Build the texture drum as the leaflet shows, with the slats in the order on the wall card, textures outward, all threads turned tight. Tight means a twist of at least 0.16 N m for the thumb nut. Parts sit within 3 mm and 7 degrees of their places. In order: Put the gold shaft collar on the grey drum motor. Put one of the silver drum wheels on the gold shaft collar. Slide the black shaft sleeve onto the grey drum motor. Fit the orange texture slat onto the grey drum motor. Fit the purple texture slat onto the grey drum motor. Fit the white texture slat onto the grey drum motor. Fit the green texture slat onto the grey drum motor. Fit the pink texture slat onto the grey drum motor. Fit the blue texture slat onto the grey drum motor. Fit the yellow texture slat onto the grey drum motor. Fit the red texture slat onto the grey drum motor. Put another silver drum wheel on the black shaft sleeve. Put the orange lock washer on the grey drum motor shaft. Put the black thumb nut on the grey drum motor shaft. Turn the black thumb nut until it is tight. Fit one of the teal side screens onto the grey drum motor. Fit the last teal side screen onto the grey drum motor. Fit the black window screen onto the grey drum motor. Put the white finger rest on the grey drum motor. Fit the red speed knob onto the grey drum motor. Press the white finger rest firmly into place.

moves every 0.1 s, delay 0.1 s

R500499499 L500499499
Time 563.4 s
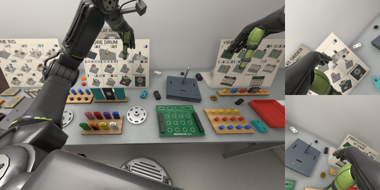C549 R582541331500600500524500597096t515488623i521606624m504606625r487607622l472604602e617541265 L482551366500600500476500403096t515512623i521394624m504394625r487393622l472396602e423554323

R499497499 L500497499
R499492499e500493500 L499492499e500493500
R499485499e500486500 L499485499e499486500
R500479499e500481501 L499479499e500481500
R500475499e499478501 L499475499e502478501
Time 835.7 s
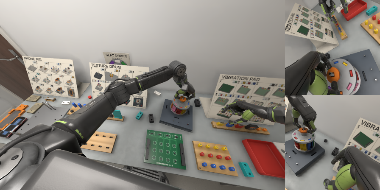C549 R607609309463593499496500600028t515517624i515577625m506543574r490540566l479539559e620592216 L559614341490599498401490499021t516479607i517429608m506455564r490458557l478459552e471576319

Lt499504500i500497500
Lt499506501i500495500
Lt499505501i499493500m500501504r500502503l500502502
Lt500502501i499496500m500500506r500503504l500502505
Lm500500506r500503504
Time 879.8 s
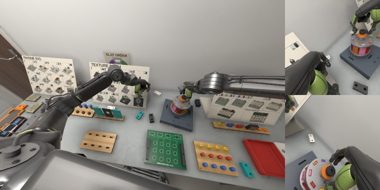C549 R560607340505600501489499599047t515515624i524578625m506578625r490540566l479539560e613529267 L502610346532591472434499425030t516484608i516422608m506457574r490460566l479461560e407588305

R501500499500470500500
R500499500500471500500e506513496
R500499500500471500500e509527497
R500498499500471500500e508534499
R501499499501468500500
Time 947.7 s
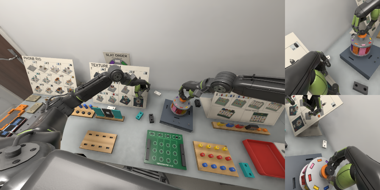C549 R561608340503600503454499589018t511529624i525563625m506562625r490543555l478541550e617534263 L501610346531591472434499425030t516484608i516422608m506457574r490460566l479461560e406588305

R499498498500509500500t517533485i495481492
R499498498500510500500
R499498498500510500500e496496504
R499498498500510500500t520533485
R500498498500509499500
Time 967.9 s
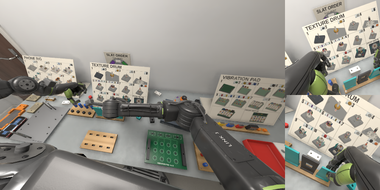C549 R459624327480598503514500599002t515536625i524553626m507553626r490541566l479539559e543578294 L415603334537593495486500401030t516484608i516422608m506457574r490460566l479461560e373526248

Rt502518493i497492496m499493496r500500497l501500497
Ri497491496m499492496
Rm499491496r500500497l501501497
Rr500500497
Rl500500498
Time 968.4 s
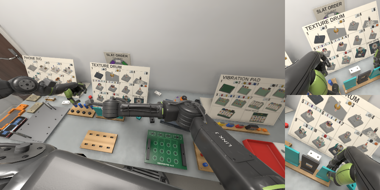C549 R459624327480598503514500599000t515538624i523553626m506554625r490541562l479540556e543579294 L415603334537593495486500401030t516484608i516422608m506457574r490460566l479461560e373526248

Rr500500497l500500498
hold
R501498499r500501497l500501498
R501496499
R501494499
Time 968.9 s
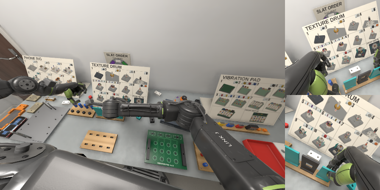C549 R459624327480598503514500599000t515538624i523553626m506553625r490541558l479541553e543578294 L415603334537593495486500401030t516484608i516422608m506457574r490460566l479461560e373526248

R501494499r500501499l500501499
R501494499
R501493498
R501493498
R501492498
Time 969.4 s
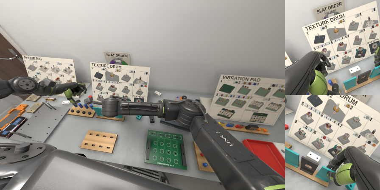C549 R459621327480598503514500599000t515538624i523553626m506553625r490542557l478542551e543577295 L415603334537593495486500401030t516484608i516422608m506457574r490460566l479461560e373526248

R501490498
R500488499
R500489499
R500492499
hold
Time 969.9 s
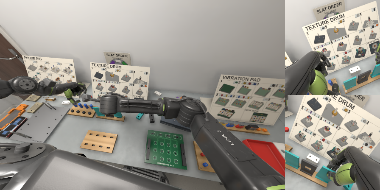C549 R459617327480598503514500599000t515538624i523553626m506553625r490542557l478542551e543576295 L415603334537593495486500401030t516484608i516422608m506457574r490460566l479461560e373526248

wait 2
Lt500500501i500499502m500500501
R501499499 Lt501504508i500493510m499499512
Lt501513515i502483516m499490532
Lt499522514i504478513m499462546
Lt499522507i507483506m501441536
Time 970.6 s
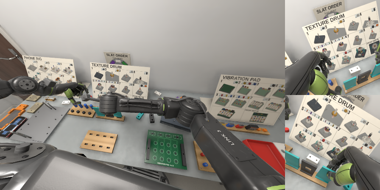C549 R459616327480598503514500599000t515538624i523553626m506553625r490542557l478542551e543575295 L415603334537593495486500401049t517493620i516407622m505452599r490460566l479461560e373526248

Lt499513501m501456517
Lt499506499i504498500m501472502
hold
Lm500494499
R504496498 Lt500489501i500512501m500510499
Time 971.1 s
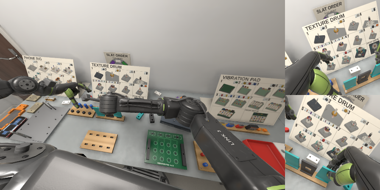C549 R459616327480598503514500599000t515538624i523553626m506553625r490542557l478542551e543575295 L415603334537593495486500401096t515512623i524395624m506394626r490460566l479461560e373526248

R511490497 Li500514501
R516486497 Lt500486501i500513500m500512500
R518486497500499500500 Lt500489500i500510500m500512500
R519488496500498500500e517490504 Lt500488500i500512500m500512500
R521491496500497500500e521483505 Lt500488500i500512500m500512500
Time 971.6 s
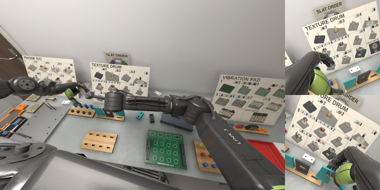C549 R465611326479598503513500599000t515538624i523553626m506553625r490542557l478542551e548574296 L415603334537593495486500401066t515494625i524414626m506412625r490460566l479461560e373526248

R525493495500495500500e527485504 L502500499500499501500t500489500i500511500m500512500
R533492494500493500500e536491500 L505501498500499503500t500490500i500512500m500512500
R540492493500492500500e543495496 L508503496501500506500t500491500i500506500m500512500
R542492493500492500500e546496492 L511504496502500507500t500491500i500506500m500505500
R542494492500492500500e545497489 L510506497501499508500t500497500m500504500e514474519
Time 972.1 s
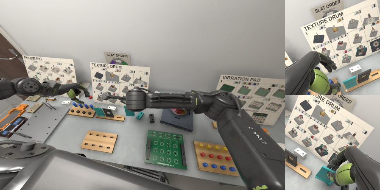C549 R482607324479598501502499600000t515538624i523553626m506553625r490542557l478542551e567568297 L417605334531595496487500401033t515478625i524430626m506431625r490460566l479461560e374522250

R540494492500492500500 L508504499501499508500i500501500m500501500e518472523
R539495493500492500500e542503482 L513505495501501505500t500496499i500503499m500504499r500500499l500500499e513482519
R540493493501491500500 L515506492500501504500t500498500i500501500m500501500r500500501l501500500e492514500
R541495492501489500500 L513507495501500506500t500494499i500503500m500502500r500500499l500500499e477542489
R541497491500488500500 L510508498502500506500t499500500i500499500m500499500r500500501l500500501e482539495
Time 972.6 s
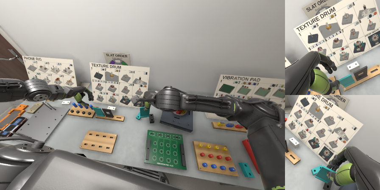C549 R504605320479598499485498599000t515538624i523553626m506553625r490542557l478542551e591568288 L422608331520598496486499401024t515473624i524434625m506434625r490460566l479461559e378514257

R543498492500488500500 L508509499501500505500t500501500i500499500m500499500
R545498492500487500500 L507511499
R545497491500486500500 L507512499t500501500
R544498490499485500500 L506512498
R543500490499484500500 L504510497
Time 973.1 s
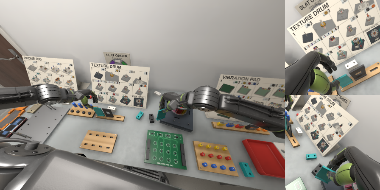C549 R527604316480598494461498592000t515538624i523553626m506553625r490542557l478542551e615565268 L426615332515599497487499401025t515473624i524433625m506433625r490460566l479461560e372528258

R541501491500484500500
R540501492500484500500 L501500499
R541500492500485500500
R541500492500484500500
R540500494500484500500
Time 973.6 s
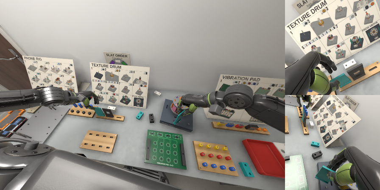C549 R550604312483598488436498577000t515538624i523553626m506553625r490542557l478542551e627561247 L426617332514599498487500401025t515473624i524433625m506433625r490460566l479461560e371531259

R538500497500484500500
R533501500500485500500t501516494r499501499
R529501506500486500500e499499503
R526502513500487500500e497499512
R523502519500487499500
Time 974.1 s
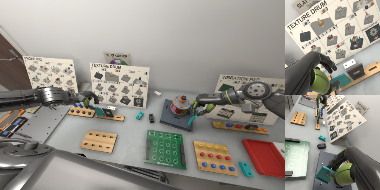C549 R569606313486598484418498557000t515538624i523553626m506553625r490543556l478542551e629562241 L426617332514599498486500401025t515473624i524433625m506433625r490460566l479461560e371532260

R518502524500488499500
R514501527500489500500
R512502527500489500500
R510502524501491499500
R506503518501494499500
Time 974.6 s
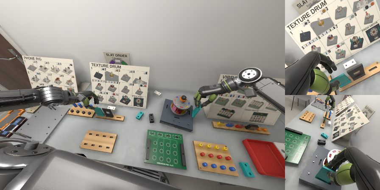C549 R578607326490598481407498537000t515538624i523553626m506553625r489543556l478542551e623563255 L426616332514599498487499401025t515473624i524433625m506433625r490460566l479461560e371531259

R502504512500497499500
R499506508500498500500
R498508507
R497509506
R497508504 L500499499
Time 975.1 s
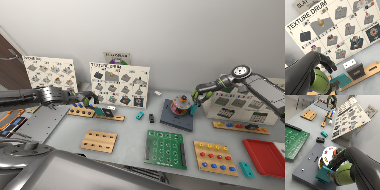C549 R578610333491598481406498533000t515538624i523553626m506553625r489543556l478542551e618565264 L426616331514599498486500401025t515473624i524433625m506433625r490460566l479461560e371531259

R498504501
hold
hold
R501499499
hold
hold
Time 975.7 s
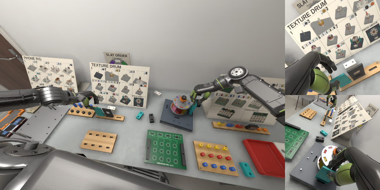C549 R577612334491598481406498533000t515538624i523553626m506553625r489543556l478542551e617566265 L426616331514599498487500401025t515473624i524433625m506433625r490460566l479461560e371531259

hold
L499499499
R499499499
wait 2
R502501500
R504503500
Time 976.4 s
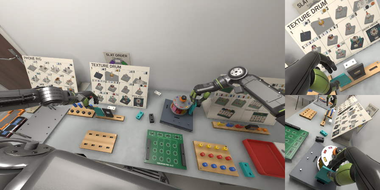C549 R577612334491598481406498533000t515538624i523553626m506553625r489543556l478542551e617566265 L426617331514599498487500401025t515473624i524433625m506433625r490460566l479461560e371531259

R504504500
R503503501
hold
hold
hold
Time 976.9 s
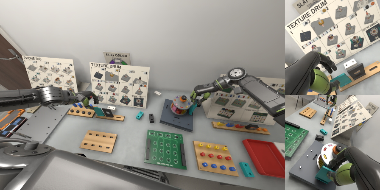C549 R578614335491598481406498533000t515538624i523553626m506553625r489543556l478542551e617567266 L426617331514599498487499401025t515473624i524433625m506433625r490460566l479461560e371531259

R500500499
R499500499
R499501499
R500501499
R501502498
R500502498
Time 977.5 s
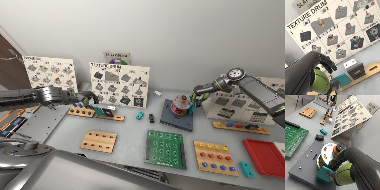C549 R578615335491598481406498533000t515538624i523553626m506553625r489543556l478542551e616567266 L426616331514599498487500401025t515473624i524433625m506433625r490460566l479461560e371531259

hold
R500501499500500501500
hold
hold
hold
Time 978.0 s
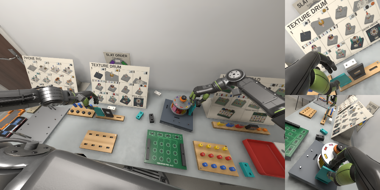C549 R578616335490598481406497533000t515538624i523553626m506553625r489543556l478542551e616568266 L426616331514599498487500401025t515473624i524433625m506433625r490460566l479461560e371531259

R501500499
R501501498
R500502498
R500502499
R500502500
R501502500
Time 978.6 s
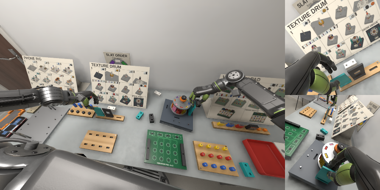C549 R578617335490598481406497533000t515538624i523553626m506553625r489543556l478542551e616568266 L426616331514599498487500401025t515473624i524433625m506433625r490460566l479461560e371531259

R501502499 L500500499
R501503499t501517494m500493497
R501504499
R500504499
R500504498
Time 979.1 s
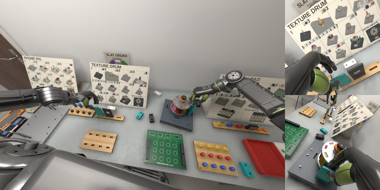C549 R578618335490598481406497533000t515538624i523553625m506552625r489543556l478542551e616569266 L426617332514599498487500401025t515473624i524433625m506433625r490460566l479461560e371531259

Re500498500
hold
hold
R500505498t501521492i498490496m499493496
Rt502525489i498488495m499491495
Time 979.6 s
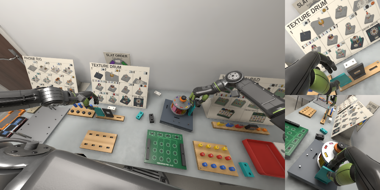C549 R578618335490598482406496533000t515538624i523553625m507552625r489543556l478542551e616568266 L426617332514599498486500401025t515473624i524433625m506433625r490460566l479461560e371531259

R500506498t502526489i497487495
R500507498i497488495
R500507497
hold
hold
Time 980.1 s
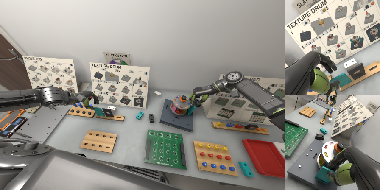C549 R578619335489598482406496533000t515538624i524552625m507552625r489543556l478542551e616568266 L426617332514599498486500401025t515473624i524433625m506433625r490460566l479461560e371531260

R501506498
R500504498
R500503498
R500502498
R500500498
R500499498
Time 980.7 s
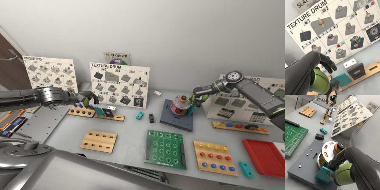C549 R578618335490598481406496533000t515538624i524552625m507552625r489543556l478542551e616568266 L426617332514599498487500401025t515473624i524433625m506433625r490460566l479461560e371531259

hold
Rt503526488
hold
hold
R500497499
R500495499
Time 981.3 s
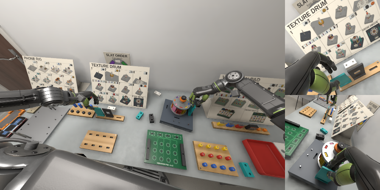C549 R578618335490598481406497533000t515538624i524552626m507553625r489543556l478542551e616568266 L426617331514599498486500401025t515473624i524433625m506433625r490460566l479461560e371531259

R499493499
R500493499
R501493498
R501494498
R500496499
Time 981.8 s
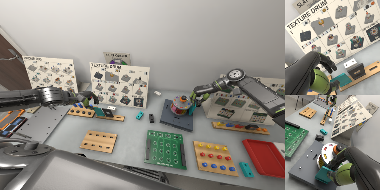C549 R578615335490598481406497533000t515539624i524552626m507553625r489543556l478542551e617567266 L426617331514599498486500401025t515473624i524433625m506433625r490460566l479461560e371531259

Rt503524489i496487494m498488494
R500498499
hold
hold
R501499499501501500500
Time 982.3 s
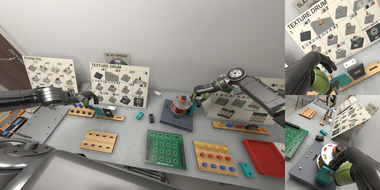C549 R578615335490598481406497533000t515539624i523553626m505553625r489543556l478542551e617567266 L426617331514599498487499401025t515473624i524433625m506433625r490460566l479461560e371531259

R501499499501502501500
R501499499501502502500
R502499499501502502500
R502499498502501502500
R501499498501501502500
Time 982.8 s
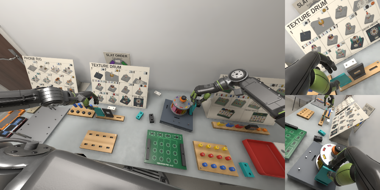C549 R578615335487598483407494536000t515539624i523553626m505553625r489543556l478542551e617567264 L426617331514599498487499401025t515473624i524433625m506433625r490460566l479461560e371531259

hold
hold
R500498499501500500500t503522491i498487495m501490495
Rt503520492i498488495m501491495
R499498498t503519493i498489496m500492496
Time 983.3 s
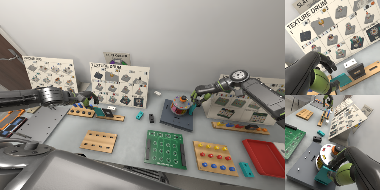C549 R578614335486598484407493536000t515539624i524553626m506553626r489543556l478542551e618568263 L426617331514599498487499401025t515473624i524433625m506433625r490460566l479461560e371531259

R499499498500499501500t502518493i497490496
Rt502517493
R499499499t502517494i498491496m500493496
R499499499500499500500
Rt502516494
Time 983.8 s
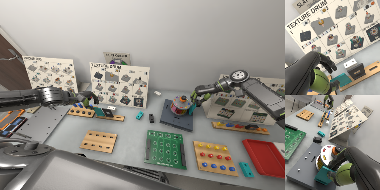C549 R578614335485598484407492535000t515538624i523552626m506553625r489543556l478542551e618568263 L426617331514599498487499401025t515473624i524433625m506433625r490460566l479461560e371531259

hold
hold
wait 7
R501499499500501500500
R501499499500503500500t503516494i498492497
R502500499500503500500
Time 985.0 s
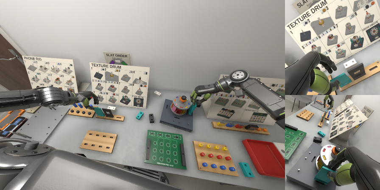C549 R578614335485598484407492536000t515538624i524552625m507553625r489543556l478542551e618568263 L426617331514599498487499401025t515473624i524433625m506433625r490460566l479461560e371531259

R502500499501502500500
R501501499
R500501499500501500500
R500502499
R500502499
